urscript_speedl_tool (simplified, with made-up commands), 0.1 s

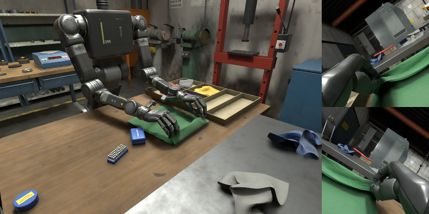R 51 423 672, 62 67 -42, 50 -74 -45, 1, tips 17 45 122, 20 61 127, 4 60 126, -13 52 122, -27 54 109. L 187 423 809, 43 67 -61, -46 74 49, 0, tips 15 -40 123, 17 -57 127, 3 -53 125, -13 -47 122, -27 -49 109. Base. Camera 1272, -1 42 91, 100 2 0

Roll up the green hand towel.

right: speedl(in_tool([0.007, 0.001, 0.002, 0.00, 0.00, 0.00]), a=5)
right: rq_move(255)
right: set_thumb([0.000, 0.000, 0.000])
right: set_index([0.000, 0.000, 0.000])
right: set_middle([0.000, 0.000, 0.000])
right: set_ring([0.000, 0.000, 0.000])
right: set_little([0.000, 0.000, 0.000])
left: speedl(in_tool([0.012, 0.002, 0.001, 0.00, 0.00, 0.00]), a=5)
left: rq_move(255)
left: set_thumb([0.000, 0.000, 0.000])
left: set_index([0.000, 0.000, 0.000])
left: set_middle([0.000, 0.000, 0.000])
left: set_ring([0.000, 0.000, 0.000])
left: set_little([0.000, 0.000, 0.000])
set_base([0.000, 0.000, 0.00])
